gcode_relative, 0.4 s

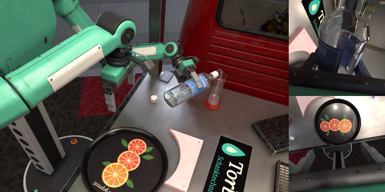R 571 -90 1332, 0 0 -100, 0 -100 0, 110. L 733 225 1125, 71 -61 -35, 30 -19 93, 70. Camera 838 -519 1834, -29 63 -72, 91 41 -1

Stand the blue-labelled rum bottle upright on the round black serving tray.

T2 G91 G1 X0.3 Y0.7 Z-7.0 A2.0 B-1.3 C0.4 S60.0
